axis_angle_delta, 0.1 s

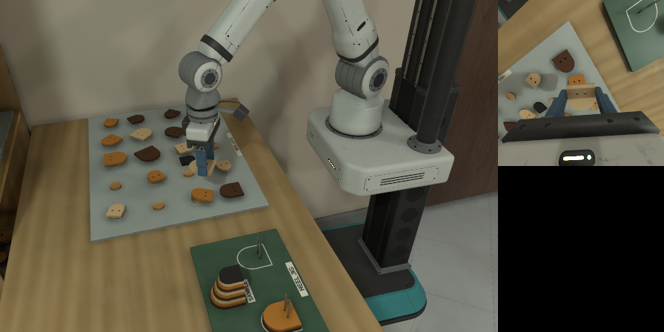R 522 175 126, 0 0 -100, 42 91 0, 53. Base. Camera 630 1005 709, -20 -79 -58, -97 25 0

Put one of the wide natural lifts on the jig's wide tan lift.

position: -1.4 6.5 0.4; rotation: 0.05 0.03 1.00 5.5; gripper: 4.3
